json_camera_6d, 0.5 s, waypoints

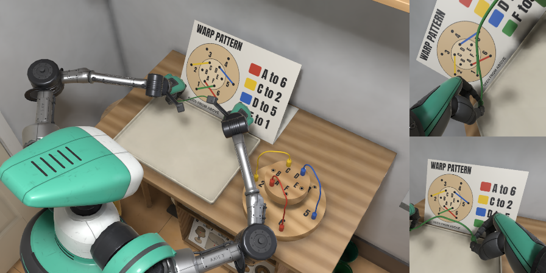R 74 -56 1556, -35 25 90, 64 -64 42, 2, tips 18 35 124, 16 59 125, 6 45 63, -10 43 56, -22 42 50. L -112 -130 1673, -19 41 89, -67 61 -43, 3, tips 15 -35 123, 16 -59 125, 7 -45 62, -10 -43 56, -22 -42 51. Base. Camera 1356, -5 -59 -80
{"right": {"position": [0.074, -0.056, 1.556], "rotation": [-0.686, -0.724, -0.068, 0.637, -0.643, 0.425], "gripper": 0.002, "thumb": [0.018, 0.035, 0.124], "index": [0.016, 0.059, 0.125], "middle": [0.006, 0.045, 0.063], "ring": [-0.010, 0.043, 0.056], "little": [-0.022, 0.042, 0.050]}, "left": {"position": [-0.112, -0.130, 1.673], "rotation": [0.719, 0.677, -0.159, -0.668, 0.610, -0.426], "gripper": 0.003, "thumb": [0.015, -0.035, 0.123], "index": [0.016, -0.059, 0.125], "middle": [0.007, -0.045, 0.062], "ring": [-0.010, -0.043, 0.056], "little": [-0.022, -0.042, 0.051]}, "base": [0.000, 0.000, 0.000]}

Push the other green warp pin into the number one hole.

{"right": {"position": [0.078, -0.061, 1.496], "rotation": [-0.614, -0.772, -0.165, 0.670, -0.620, 0.407], "gripper": 0.000, "thumb": [0.016, 0.045, 0.121], "index": [0.017, 0.049, 0.122], "middle": [0.006, 0.045, 0.063], "ring": [-0.011, 0.043, 0.055], "little": [-0.021, 0.041, 0.051]}, "left": {"position": [-0.095, -0.115, 1.620], "rotation": [0.731, 0.538, -0.420, -0.682, 0.596, -0.423], "gripper": 0.000, "thumb": [0.016, -0.043, 0.120], "index": [0.017, -0.050, 0.121], "middle": [0.007, -0.044, 0.063], "ring": [-0.011, -0.043, 0.055], "little": [-0.021, -0.041, 0.052]}, "base": [0.000, 0.000, 0.000]}
